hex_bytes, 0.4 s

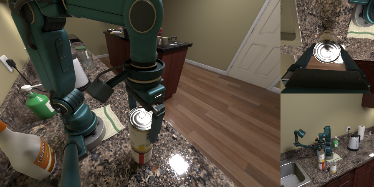R 6 233 163, 0 100 0, -57 0 82, 80. Camera 420, 0 61 79, 100 0 0

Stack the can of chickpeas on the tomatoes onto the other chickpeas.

802801804800800800000
